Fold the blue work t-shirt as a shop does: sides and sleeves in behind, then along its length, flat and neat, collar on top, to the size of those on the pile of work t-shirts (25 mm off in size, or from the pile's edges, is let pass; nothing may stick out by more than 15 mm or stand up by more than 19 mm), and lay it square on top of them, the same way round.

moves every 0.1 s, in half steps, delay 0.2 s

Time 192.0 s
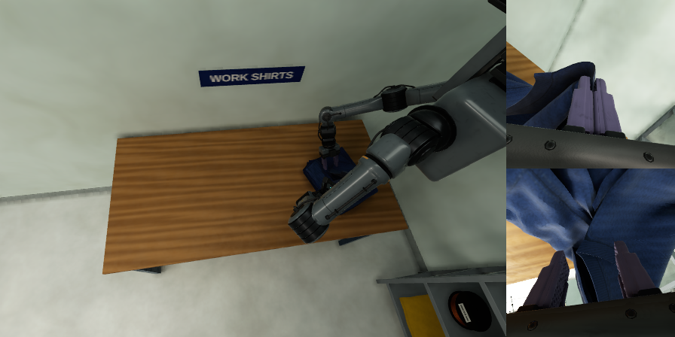C563 R634777396531580449594482529053e668677428 L637741363585501553550465421004e559667293

hold
hold
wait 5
Re500492511
hold
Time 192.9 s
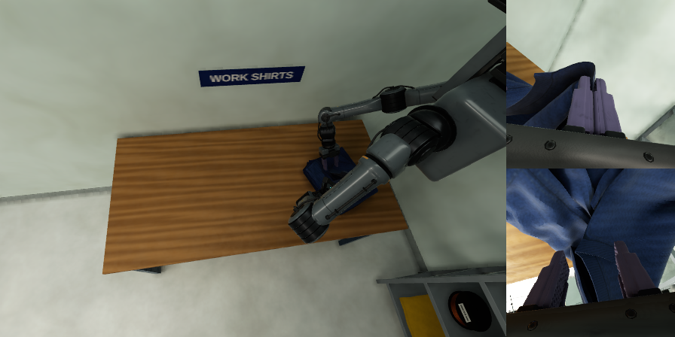C563 R634777396531580448594482529053e668677428 L637741362585501553550465421004e559667293

Re498488516
Re496484517
Re495484515
R501504497
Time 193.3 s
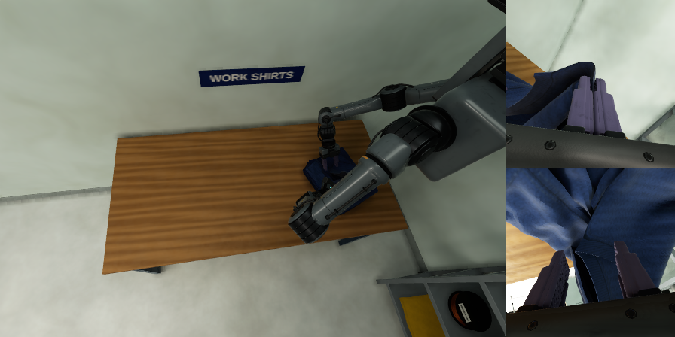C563 R634777396531580448594482529053e667675431 L637742362585501553550465421004e559667293

R503510492
R505514487e501500497
R506516489499500503500e499500498
R504518490e501504491
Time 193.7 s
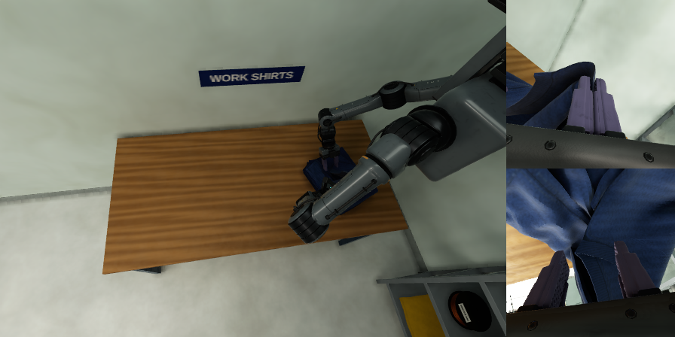C563 R634779395531580448594482529053e667674431 L637742362585501553550465421004e559667293

R505520487
R505520487
R505518487
R505516487
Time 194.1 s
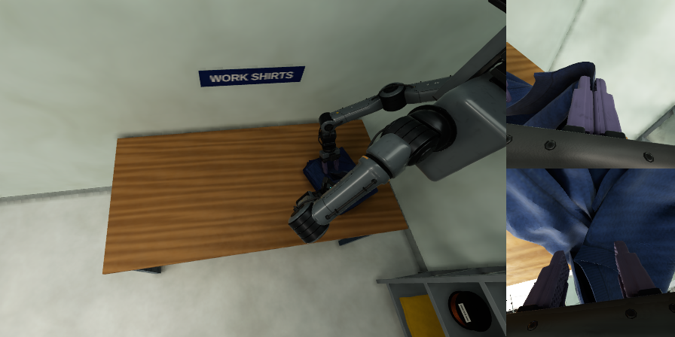C563 R636783393530580448594483529053e666675428 L637742362585501553550465421004e559667293

R504514490
hold
hold
R500502500
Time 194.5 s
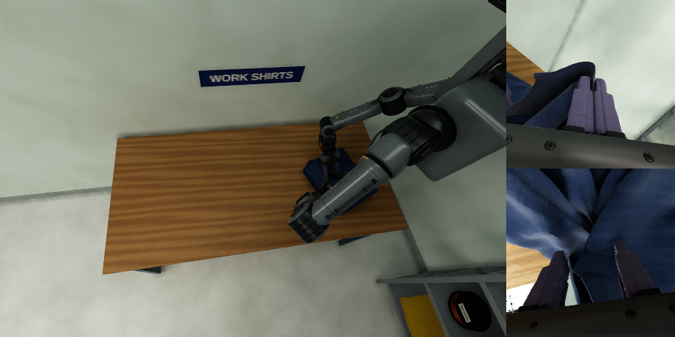C563 R637786390530580448594483529053e666676425 L637742362585501553550465421004e559667294

R500502500
hold
hold
hold
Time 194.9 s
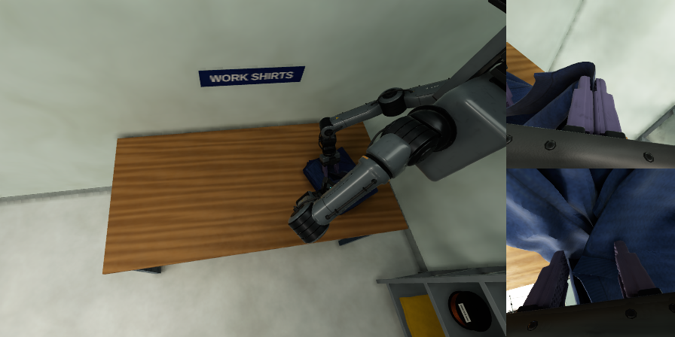C563 R637786390530580448594483529053e666677425 L637742362585501553550465421004e559667293

hold
hold
R500500500501500502474
hold
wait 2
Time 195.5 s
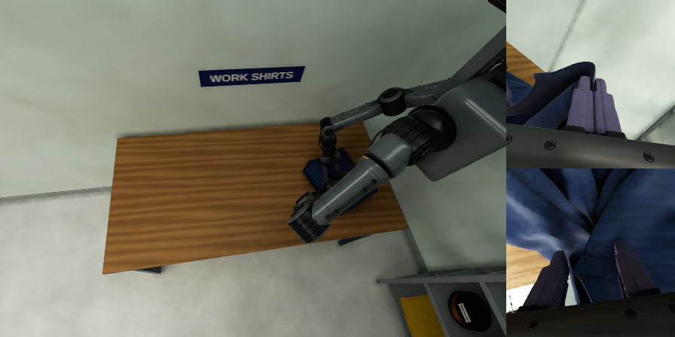C563 R637786390530580448594484529053e667677426 L637742363585501553550465421004e559667293

hold
hold
hold
hold
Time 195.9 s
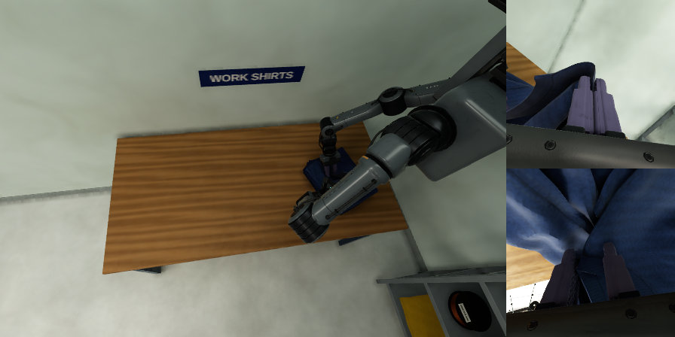C563 R637786390530580448594484529027e667677426 L637742362585501553550465421004e559667293

R500500500500500500473
hold
hold
hold
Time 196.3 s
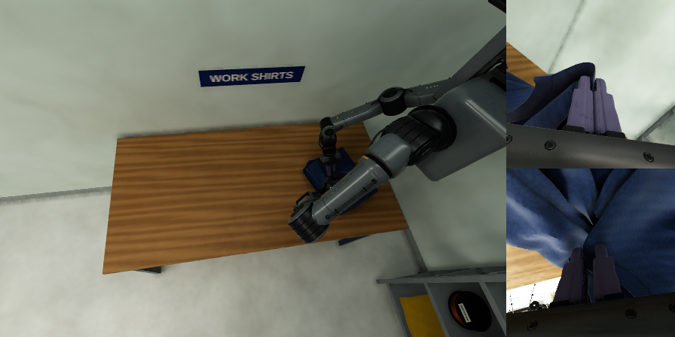C563 R637786390530580448594484529003e667677426 L637742362585501553550465421004e559667293

hold
hold
hold
hold
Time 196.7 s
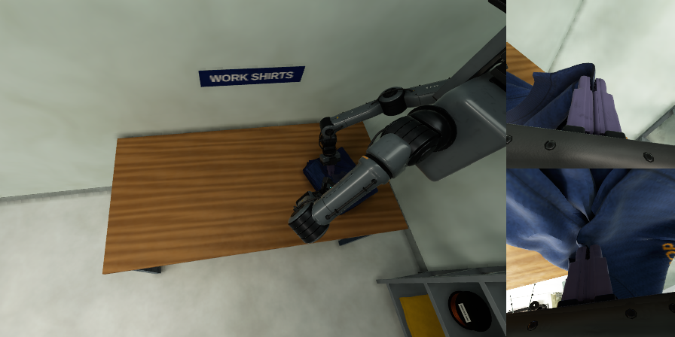C563 R637786390530580448594484529003e667677426 L637742362585501553550465421004e559667293

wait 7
R503492501500498500500 L498500505497500499500
R503482501501496502500 L493500509495500498500
R504478505500496504500 L493500514495500498500
R506476504500494504500 L493500514492500497500
R509472505500494504500 L493500514491500495500
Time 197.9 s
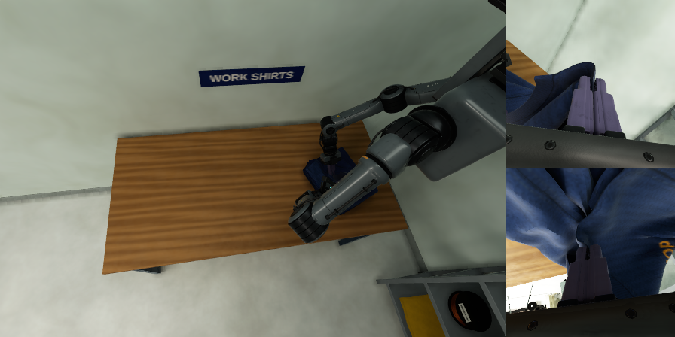C563 R637783390529581449594486531003e670676432 L636742364585501553549462422004e559667294

R509472507500494504500 L491500515491500495500
R511472511500492506500 L492502518491500495500
R511470511500492506500 L493502520490500496500
R513470512500492506500 L493504520489500494500
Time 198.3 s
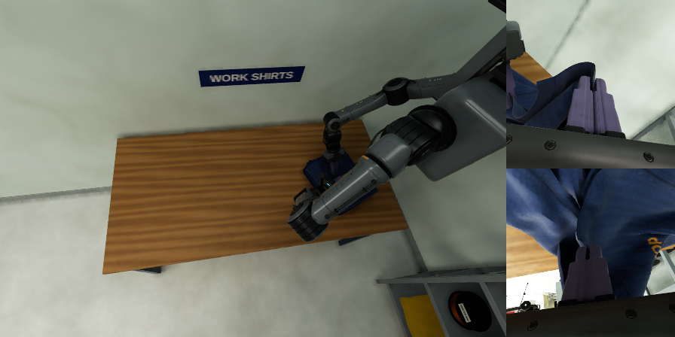C563 R639777392529582451593489536003e675675441 L635742368585502553548455424004e559668295

R516470513500492506500 L493504520489500494500
R517472515500490506500 L496504521489500494500
R518474517500490506500 L496502521489500494500
R520474518500490506500 L496504523489500494500
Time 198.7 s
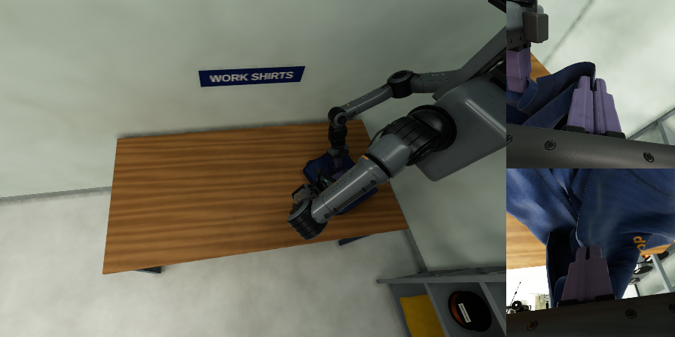C563 R642770395527584453590494542003e680672449 L633742372585502552545446429004e559670297

R521474520499492507500 L496504523490500496500
R523478519499492507500 L499506524491500495500
R523480519500492506500 L501506523491500495500
R524482521 L503508523491500495500
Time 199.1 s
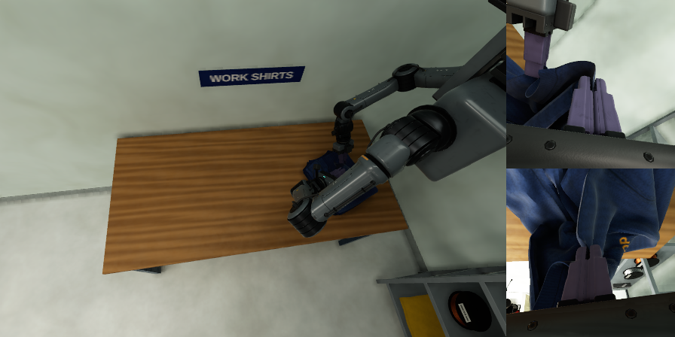C563 R647765399526586455588499548003e687669456 L633743377585503552543439433004e560673299

R525482524500498500500 L503508523491500495500
R528484527 L505510522491500495500
R531484528 L506512521490500496500
R531486528 L509510522490500496500
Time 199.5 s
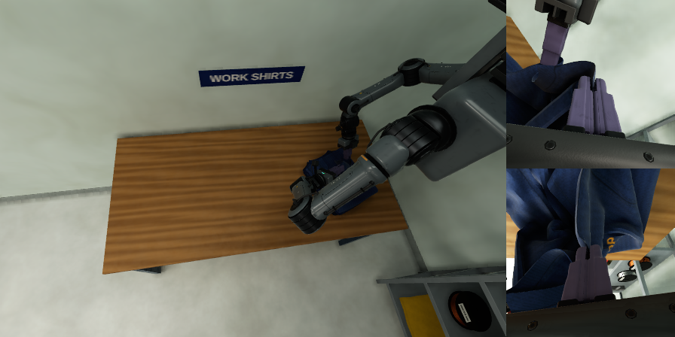C563 R653761405526586456587499550003e693666461 L633745382585502552540433437004e562676302

R531488528 L509510522492498497500
R529490529e525476524 L508510519494498496500
R529490529e518468527 L508510519494500496500
R527492528e522474521 L508510519492500497500
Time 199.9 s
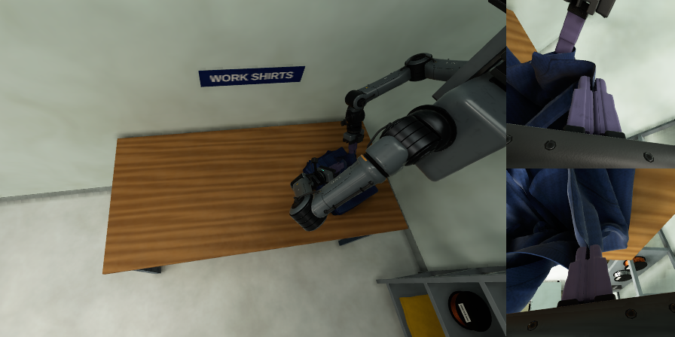C563 R659758411526586456587499550003e700662466 L635748387585503552538428442004e564679305

R528494525e526484515 L509510516494500496500
R524496522 L509510511494500496500
R521496520 L507508512495500498500
R512498513
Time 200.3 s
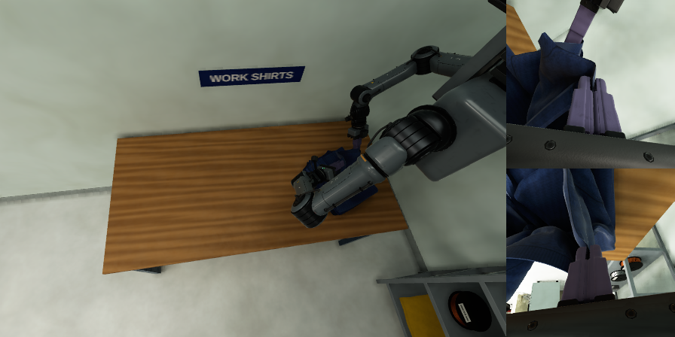C563 R665757417526586456587499550003e705658470 L637750390585503552536424446004e566682308

hold
hold
hold
hold
